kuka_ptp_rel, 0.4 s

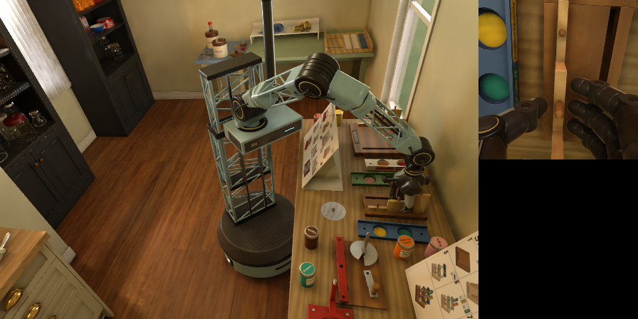R joints -4 53 33 90 -36 47 -90, 729 316 71, 0 0 -100, -77 63 0, 24, tips 0 -25 175, 30 23 178, 0 22 178, -30 23 177. Torso joints 581. Base. Camera 1201 -566 1084, -71 29 -64, 47 87 -12

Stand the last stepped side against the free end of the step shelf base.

GRIP(10.7)
SET_thumb({thumb_x 0.0, thumb_y 4.2, thumb_z -0.1})
SET_index({index_x 0.0, index_y -4.3, index_z 0.0})
SET_middle({middle_x 0.0, middle_y -4.7, middle_z 0.0})
SET_ring({ring_x 0.0, ring_y -2.9, ring_z 0.0})
